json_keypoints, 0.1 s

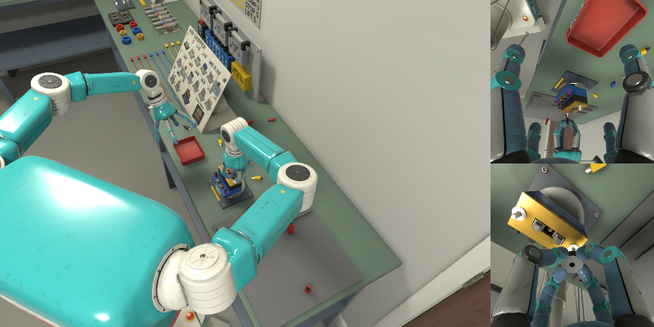R 503 -130 129, 0 0 -100, -74 -67 0, 19, tips 0 -15 122, 15 0 122, 0 17 122, -17 0 122. L 567 137 168, -8 -44 -90, 81 49 -32, 126, tips 0 73 123, 73 0 123, 0 -73 123, -73 0 123. Base. Camera -145 -409 1057, 59 22 -77, 39 -92 3
{"right": {"points": [503.5, -129.2, 249.1, 517.6, -116.6, 129.0, 488.9, -142.8, 129.2], "thumb": [0.0, -15.1, 121.8], "index": [15.1, 0.0, 121.6], "middle": [0.0, 17.2, 122.2], "ring": [-17.3, 0.0, 121.7]}, "left": {"points": [577.2, 189.0, 275.3, 626.3, 172.8, 144.7, 507.8, 100.7, 190.8], "thumb": [0.0, 72.7, 123.1], "index": [72.8, 0.0, 123.1], "middle": [0.0, -72.8, 123.1], "ring": [-72.8, 0.0, 123.1]}, "base": [0.0, 0.0, 0.000]}

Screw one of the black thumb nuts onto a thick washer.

{"right": {"points": [504.1, -130.7, 245.3, 510.1, -123.0, 125.1, 492.1, -139.5, 125.6], "thumb": [0.0, 4.0, 109.8], "index": [-10.9, -1.0, 104.6], "middle": [0.0, -11.1, 103.8], "ring": [8.7, -1.0, 104.8]}, "base": [0.0, -0.1, 0.000]}
